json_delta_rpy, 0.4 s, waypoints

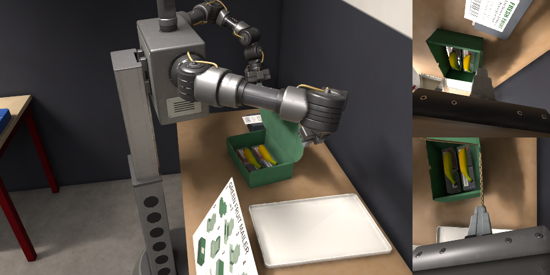R 498 -218 1013, -3 49 -87, 100 6 -1, 0. L 494 218 1012, -2 -49 -87, 100 -3 -1, 0. Base. Camera -151 -1258 1835, 20 81 -55, 96 -27 -5

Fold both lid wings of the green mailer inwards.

{"right": {"position": {"x": -34.0, "y": 22.6, "z": 2.5}, "rotation": {"roll": 0.8, "pitch": -0.1, "yaw": 0.4}}, "left": {"position": {"x": -34.7, "y": -23.2, "z": 3.7}, "rotation": {"roll": -0.8, "pitch": -0.1, "yaw": -0.2}}}
